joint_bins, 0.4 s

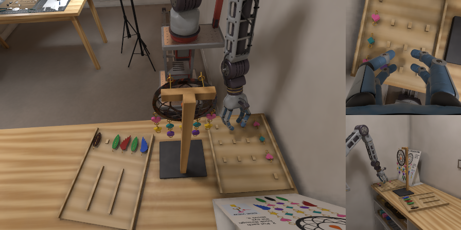R joints -18 44 121 1 -13 94, 772 177 897, 45 14 -88, 22 -97 -4, 33, tips 18 -25 147, 18 24 147, -18 25 147, -18 -24 147. Torso joints 513. Base. Camera 1146 -105 1551, -56 1 -83, 6 100 -2

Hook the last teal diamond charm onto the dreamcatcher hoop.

111 138 85 124 205 163 68 128 128 128 128 128 128 128 128 128 128 128 128 128 128 128 128
